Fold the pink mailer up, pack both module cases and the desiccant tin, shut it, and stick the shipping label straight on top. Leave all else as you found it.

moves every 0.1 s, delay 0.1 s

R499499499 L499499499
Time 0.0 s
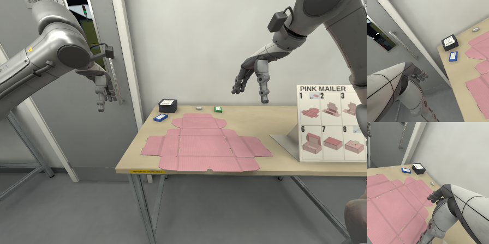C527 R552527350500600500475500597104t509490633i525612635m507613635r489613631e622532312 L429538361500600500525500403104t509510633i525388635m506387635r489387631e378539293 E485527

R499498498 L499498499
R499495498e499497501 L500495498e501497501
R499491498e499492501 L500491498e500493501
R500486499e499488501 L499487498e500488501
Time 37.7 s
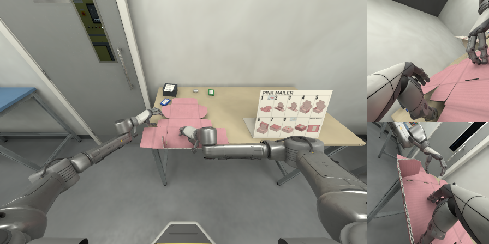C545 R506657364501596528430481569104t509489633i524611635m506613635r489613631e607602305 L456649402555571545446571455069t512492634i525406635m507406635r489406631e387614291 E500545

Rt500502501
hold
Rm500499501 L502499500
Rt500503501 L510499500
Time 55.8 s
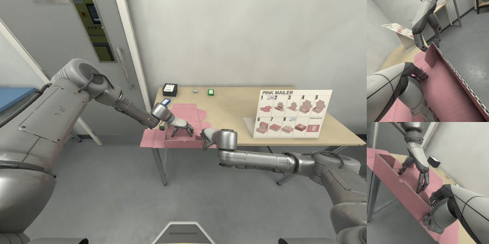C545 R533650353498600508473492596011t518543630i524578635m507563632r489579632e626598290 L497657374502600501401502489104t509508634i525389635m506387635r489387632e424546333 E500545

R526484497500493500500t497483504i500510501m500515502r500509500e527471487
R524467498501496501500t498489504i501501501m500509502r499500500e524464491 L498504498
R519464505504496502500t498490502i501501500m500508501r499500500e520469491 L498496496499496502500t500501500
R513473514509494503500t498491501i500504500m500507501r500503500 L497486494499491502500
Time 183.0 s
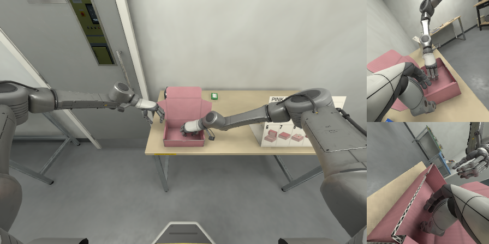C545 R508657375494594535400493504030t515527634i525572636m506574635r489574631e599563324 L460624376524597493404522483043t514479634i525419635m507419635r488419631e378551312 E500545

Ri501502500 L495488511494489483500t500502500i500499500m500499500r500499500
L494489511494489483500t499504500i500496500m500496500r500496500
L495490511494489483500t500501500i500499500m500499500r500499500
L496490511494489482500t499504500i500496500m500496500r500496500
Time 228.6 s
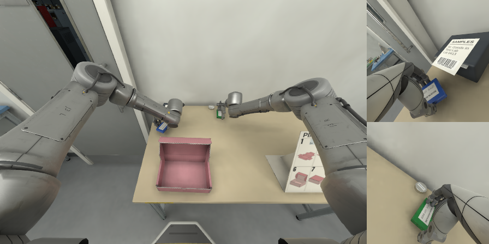C545 R570655424500600503504497600076t511505634i525597635m506596634r488598631e597558327 L467651390500600500587500451051t513483634i525416635m507416635r489416631e431548335 E500545

Rt501508500i500494500m500493501r500492500 Lt499477496
Rt502510500i500490500m500490501r500490500 Lt499477496r500502500
Rt502511500i500488500m500488501r500490500 Lt499477495
Rt502511500i500487500m500488501r500490500 Lt499477495
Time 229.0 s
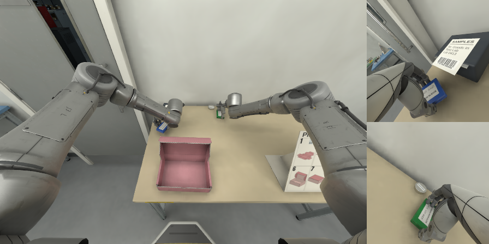C545 R570655425500600504504496600063t513514634i525593635m506592634r488589631e597559326 L467651390500600500587500451051t513483634i525416635m507416635r489416631e431548334 E500545

Rt500498500i500487500m500488501r500489500 Lt499477496
Ri499488500m500488500r500494500 Lt499477496
Ri499488500m500489500r500495500 Lt499477496
Ri499488500m500494500r500497500 Lt499477496
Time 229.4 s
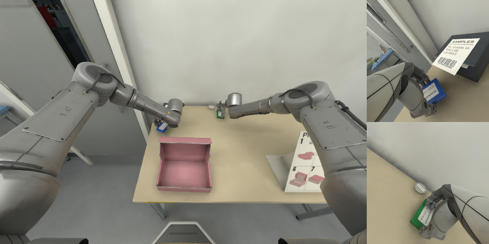C545 R570654425500600504504496600053t513514634i525586636m506581635r488577631e597558326 L467651390500600500587500451051t513483634i525416635m507416635r489416631e431548335 E500545

Ri500488500m500496501 Lt499477495
Rt500505500i499497499m500501500r500501500 Lt499477495
Rt501514499i499492498m500498499r500501500 Lt499477496
Rt502522497i499487498m500495499 Lt499477496
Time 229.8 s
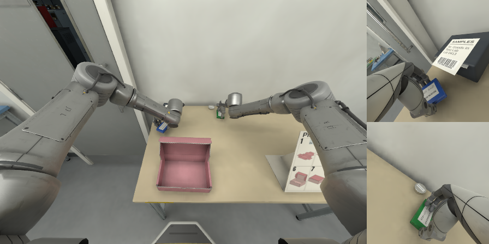C545 R570654425499600504504496600050t513516634i525587635m506577634r488576631e597558326 L467651390500600500587500451051t513483634i525416635m507416635r489416631e431548334 E500545

Rt501521496i499484498m500494499r500502500 Lt499477496
R500510494t501518497m500495500r500498500 Lt499477496
R500506495t501516497r500498500 Lt499477495
R500503496t500513497i499490499m500500501r500499500 Lt499477495
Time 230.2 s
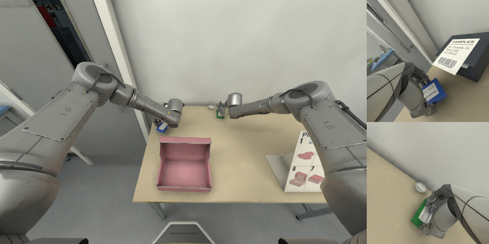C545 R570655424499600503504497600034t514525633i525579634m506571634r488576631e597558327 L467651391500600500587500451051t513483634i525416635m507416635r489416631e431548335 E500545

R500499497t500506499i500498501m500504501r500502500 Lt499477496
R499496497t499496501i500507502m500510502r500507500 Lt499477496
R499493497t499493502m500508502 Lt499477496
R497484500502501500500t499492501i500507501m500508501 Lt499477496
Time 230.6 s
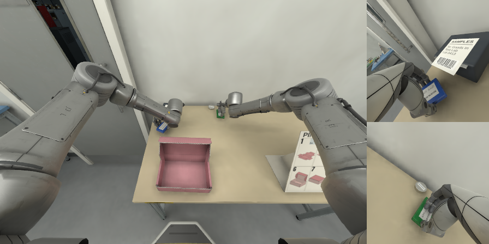C545 R570654423500600501504499600035t515526634i525577635m506577635r488579631e596555325 L467651390500600500587500451051t513483634i525416635m507416635r489416631e431548334 E500545

R493471506506503499500t500499500i500501500m500501500r501500500e498490502 Lt499477495
R489471513510505498500t500503500r500497500 Lt499477495
R485483519514506498500t501509499i500497500m500497500r500493500 Lt499477496
R484496522516507498500t500502500i500499500r500499500 Lt499477496
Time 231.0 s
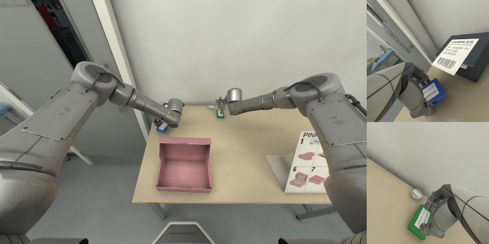C545 R566644429502599513510487599038t514525634i525580635m506579635r489578631e597555326 L467651390500600500587500451051t513483634i525416635m507416635r489416631e431548334 E500545

R484501523517508498500t500503500i500496500m500496500r500498500 Lt499477496
R483500524518508497500t500502500i500494500m500495500r500496500 Lt499477496
R484500523518508497500t501504500i500491500m500495500 Lt499477495
R486505523517507497500t501506500i500490500m500493500r500493500e463542504 Lt499477495
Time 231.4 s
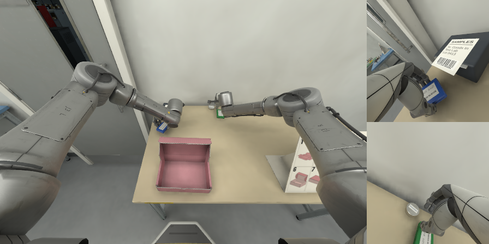C545 R561644438508594532518467593030t515528634i525574635m506574635r489574631e590569326 L467651390500600500587500451051t513483634i525416635m507416635r489416631e431548333 E500545

R489513522517505497500t501508500e457547501 Lt499477496
R493514515513502498500t500503500i500495500m500495500r500495500 Lt499477496
R497508506507501499500t500503500i500497500m500495500r500495500 Lt499477496
Rt500501500i500499500m500499500r500496500 Lt499477496r499503500
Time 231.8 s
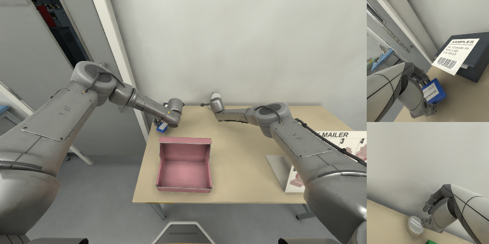C545 R558648447513586549522449583015t516535634i525565635m506567636r489568631e579581326 L467651390500600500587500451051t513483634i525416635m507416635r489416631e431547333 E500545

Rt501509498i500495499m500498499 Lt499477495
Rt500501500i500499500m500498500 Lt499477495
R499502499t500503499i500498499m500498499 Lt499477495
R498508501t500509497i499494498m500496499 Lt499477496
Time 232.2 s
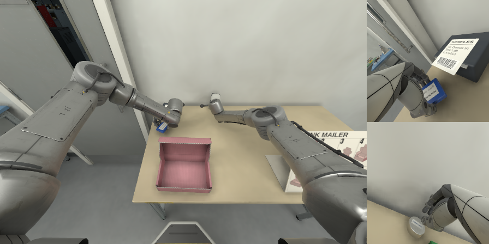C545 R558648448513586550522448583008t517539633i525562635m506564635r489565631e578582327 L467651390500600500587500451051t513483634i525416635m507416635r488416632e431548334 E500545

R497512501t499500500i500500501m500499500 Lt499477496
R498513500t500504499i500498500m500499500 Lt499477496
R499509498t499493502i501504501m500502501 Lt499477496
R500504497t499495502 Lt499477496
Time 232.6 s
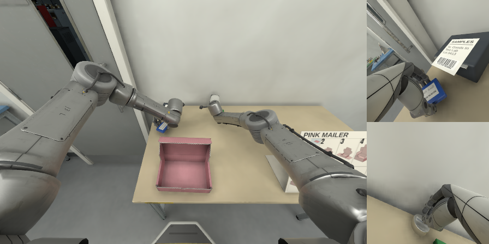C545 R557653449513586550522449583002t517543632i524560635m506562635r489565631e572588325 L467651390500600500587500451051t513483634i525416635m507416635r488416632e431548333 E500545

R498500492 Lt499477495
R493500485t499493502 Lt499477495
R490500480t498491502i500501500 Lt499477496
R489500478t498490503e513492500 Lt499477496
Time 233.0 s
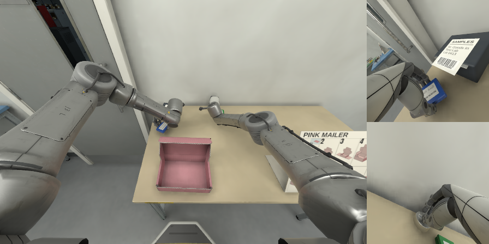C545 R555653445513585550522448582005t517542633i525563635m506564635r489565631e577586325 L467651390500600500587500451051t513483634i525416635m507416635r488416632e431548334 E500545

R489500478t498490503 Lt499477496
R489500479t499494501 Lt499477496r501503499
R489499479t500502499 Lt499477496
R490499479t501504499 Lt499477495
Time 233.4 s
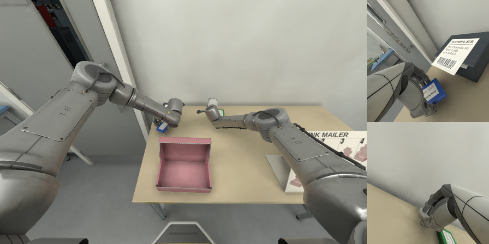C545 R551654438513585550522448583014t516533635i525564635m506564635r489565631e583582325 L467651390500600500587500451051t513483634i525416635m507416635r488416631e431548333 E500545

R492491484499499500500 Lt499477495
R496479492498499500500t500501500r500501500e507482503 Lt499477496r500502500
R498474498495498501500t499497500i500504500m500504500r500504500 Lt499477496
R499479500492496501500t500497500i500503500m500503500r500503500 Lt499477496
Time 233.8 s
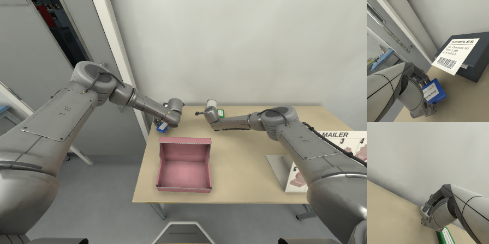C545 R548648433512587548521451584013t516536635i525565635m506565635r489566631e588576326 L467651390500600500587500451051t513483634i525416635m507416635r489416631e431548334 E500545

R498487500490495501500i500503500m500503500r500502500 Lt499477496
R499490500489495501500t500499500r500501500 Lt499477496
R499491500489495501500t500497500i500503500m500503500r500503500 Lt499477496
R499492499490495502500 Lt499477495
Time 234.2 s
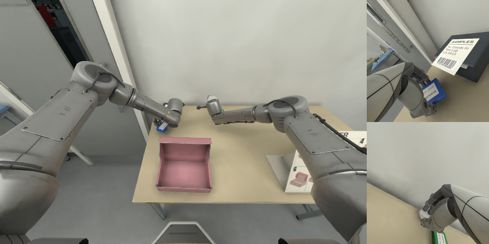C545 R548644433508593537516462591018t516534635i525568635m506568635r489568631e589568327 L467651390500600500587500451051t513483634i525416635m507416635r489416631e431548334 E500545

R498493499490495502500t500497500i500503500m500502500r500503500 Lt499477495
R499494499489495501500m500501500r500501500 Lt499477496
R499493500489495501500t500497500i500503500m500503500r500502500e487482507 Lt499477496
R498493500490496501500t500498500r500502500e485481506 Lt499477496
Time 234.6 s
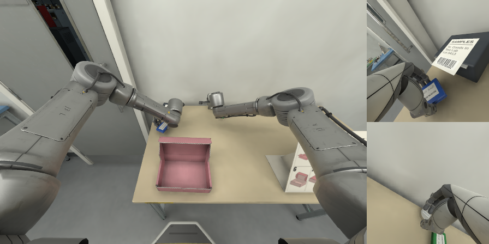C545 R547643433504597523510476597024t515530635i525571635m506571635r489571631e588561328 L467651390500600500587500451051t513483634i525416635m507416635r489416631e431548334 E500545

R498493500490496501500t500497500i500502500m500503500r500503500 Lt499477496
R499493500490495501500t500499500 Lt499477496
R499493500489495501500t500497500i500503500m500503500r500503500 Lt499477495
R498493499490495501500t499494500i500506500m500505500r500505500 Lt499477495
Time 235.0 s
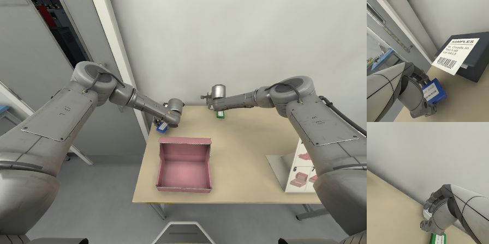C545 R547641433501600509504491600030t515528634i525574635m506574635r489575631e583554330 L467651390500600500587500451051t513483634i525416635m507416635r489416631e431548334 E500545

R497494498492496500500t499491500i500508500m500508500r500508500 Lt499477496
R499496498t498490500i500510500m500510500r500510500 Lt499477496
Rt498490499i500510500m500511500r500511500 Lt499477496
Rt498489499i500511500m500511500r500511500 Lt499477496
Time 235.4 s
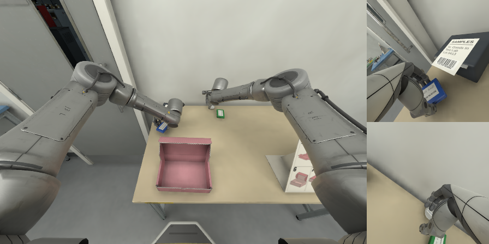C545 R546639433500600500499500600054t513516634i525586635m506586636r489587631e580552331 L467651390500600500587500451051t513483634i525416635m507416635r489416631e431548333 E500545

Rt498489500i500511500m500510500r500511500 Lt499477495
Rt499492500m500507500 Lt499477495
Lt499477496
Lt499477496
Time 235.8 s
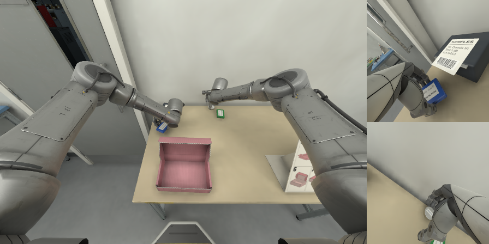C545 R546639433500600500499500600075t511505634i525597635m506597635r489597631e579552331 L467651390500600500587500451051t513483634i525416635m507416635r489416631e431548333 E500545

R501499497 Lt499477496
R503499497500501500500 Lt500477496 B500500502
R506498496 Lt500477496 B500500504
R507498496500501500500 Lt500477495 B500500505
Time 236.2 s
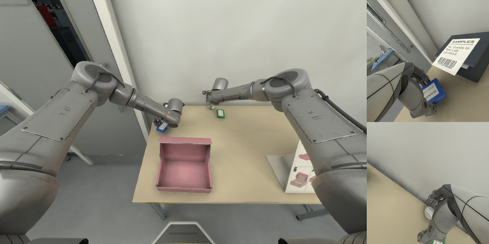C545 R547639432500600500500500600076t511505634i525597635m506597635r489597631e580552331 L467651390500600500587500451051t513483634i525416635m507416635r489416631e431548333 E500545

R510498495500501500500 Lt500477495 B500500507
R513499495500502500500 Lt500477496 B500500509
R516499494500502500500 Lt500477496 B500500511
R518499493500503500500 Lt500477496 B500500512
